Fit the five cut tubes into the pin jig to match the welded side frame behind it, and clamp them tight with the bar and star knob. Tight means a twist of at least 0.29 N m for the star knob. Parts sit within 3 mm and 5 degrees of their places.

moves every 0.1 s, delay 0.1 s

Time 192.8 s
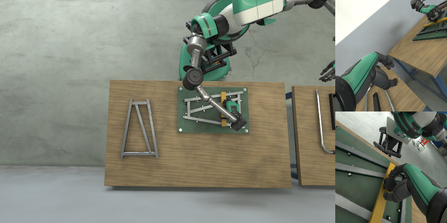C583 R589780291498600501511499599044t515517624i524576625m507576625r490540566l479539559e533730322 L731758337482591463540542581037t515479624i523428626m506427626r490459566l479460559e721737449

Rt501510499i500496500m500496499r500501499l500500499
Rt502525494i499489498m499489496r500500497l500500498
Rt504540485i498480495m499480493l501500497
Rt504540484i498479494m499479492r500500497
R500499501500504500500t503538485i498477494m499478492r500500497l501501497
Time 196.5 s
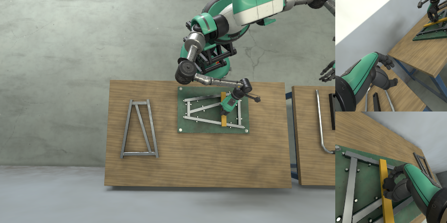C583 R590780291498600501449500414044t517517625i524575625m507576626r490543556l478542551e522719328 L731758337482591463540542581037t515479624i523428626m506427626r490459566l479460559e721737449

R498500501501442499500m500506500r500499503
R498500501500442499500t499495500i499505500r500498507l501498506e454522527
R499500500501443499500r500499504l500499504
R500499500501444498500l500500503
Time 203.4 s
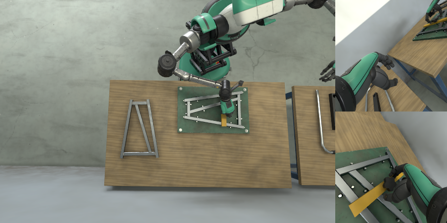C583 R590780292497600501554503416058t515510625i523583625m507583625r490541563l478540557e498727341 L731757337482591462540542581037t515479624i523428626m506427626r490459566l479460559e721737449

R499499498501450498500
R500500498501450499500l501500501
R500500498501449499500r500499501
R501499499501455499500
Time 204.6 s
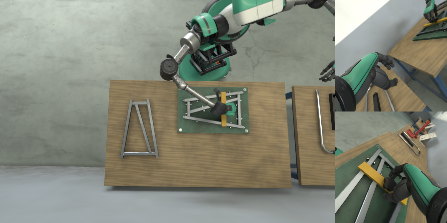C583 R589780292498600501599501512050t515514625i523579626m507579625r490540566l478539560e502732336 L731758337482591463540542581037t515479624i523428626m506427626r490459566l479460559e721737449

Rt500511500i500495500m500493500
Rt501510498i499494499m499495498l501500499
Rt502527492i498486496m499487495r500500497l501500497
Rt504535487i498481495m499483493
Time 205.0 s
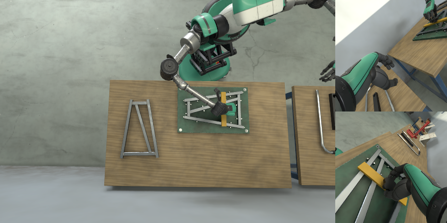C583 R590780292499600501599501512040t515519625i524575626m507574626r490540566l478539560e502732336 L731758337482591463540542581037t515479624i523428626m506427626r490459566l479460559e721737449

R499500500500501500500t503531489i498482495m500484494r500500497
R499500500500517501500t504534488i498480495m500482494r500500497l501501497
R499500501500537501500t505538485i498477494m499480493
R499499501499549500500t505540484m499479492r500500497
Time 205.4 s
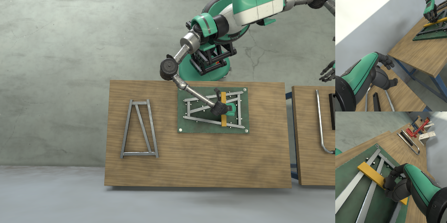C583 R590781292498600501600502505038t515521624i524575625m506574625r490540563l479539556e501732337 L731758337482591463540542582037t515479624i523428626m506427626r490459566l479460559e721737449

R499499502499551500500r500501497l500500498
R499499502499551500500i497477493l500500498
R500499502499551501500r500501497l500500498e503491500
R501499502499553501500
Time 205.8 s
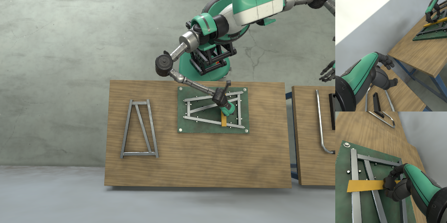C583 R589781292498600501580502440037t515522624i524574625m506574625r490540559l479540553e495732342 L731758337482591463540542582037t515479624i523428626m506427626r490459566l479460559e721737449

R501499501499555501500
R501499501499555501500r500501499l500501499e531479478
R500499500499548501500
R500499500499539501500t511540484i497478494r500501499
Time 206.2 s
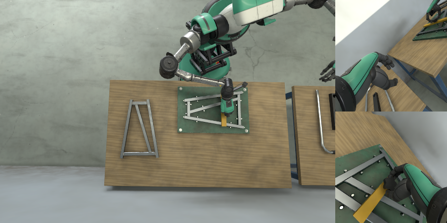C583 R590780292499600501519501402037t510522624i524574625m507574625r490541557l479540552e503726337 L731758337482591463540542582037t515479624i523428626m506427626r490459566l479460559e721737449

R499498500499530501500
R498498500500522501500t517539485i496480495r499501499l500501499
R497498500500513501500t519538486i496481495
Rt520537486i496483495m498479492r500502499
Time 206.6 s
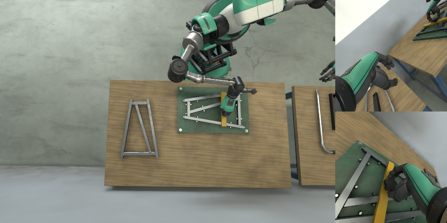C583 R591780292498600500475500403036t506522623i526571625m508575625r490542556l478541551e515722331 L732758337482591463540542582037t515479624i523428626m506427626r490459566l479460559e721737449

Rt520536487m497480493
Rt520535487i495484495r500501500
Rt519535487
Rt518535487m498481493
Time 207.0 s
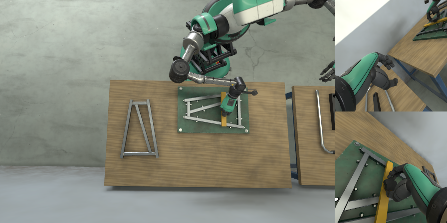C583 R591780292498600500474500404037t510521624i526571625m507575625r490543556l478542551e515722331 L732758337482591463540542582037t515479624i523428626m506427626r490459566l479460559e721737449

Rt517536486i496483495m499480493
Rt516538485i496482495m499479492
Rt514534488i497483495m499481493
Rt507516497i498492499m499491498
Rt499500500i500501500m499500500
Rt499499500m500501500
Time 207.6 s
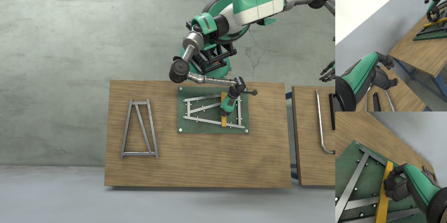C583 R591780292498600500474500404037t513521624i526572625m506575625r490543556l478542551e515722331 L732758337482591463540542582037t515479624i523428626m506427626r490459566l479460559e721737449

R498499501t500499500i499502500m500502500
Rt500499500i499501500m500502500
Rt500497500i499503500m500504500
Rt500490500i499509500m500509500r500498503l500498504
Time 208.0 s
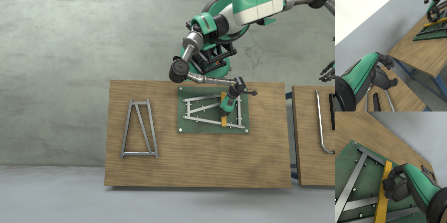C583 R590780292498600500472500404043t513518624i525576626m506577625r490543556l478542551e515722331 L731757337482591463540542581037t515479624i523428626m506427626r490459566l479460559e721737449

Rt501488500i499515500m500512500r500499503l500499503
Rt501491500i499510500m500508500r500498507l501498506
Rt501497500i499503500m500502500r500499503l501499503
Rt501500500r500500502l500500502
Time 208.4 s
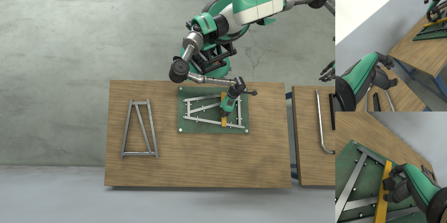C583 R590780292498600500472500404067t514507624i524589626m506588625r490541561l478540555e515722330 L731758337482591463540542581037t515479624i523428626m506427626r490459566l479460559e721737449

Ri500498500r500500502l500500502
R499492500
R498482499499499500500
R492472497497495500500r500500502l501500502e488491510
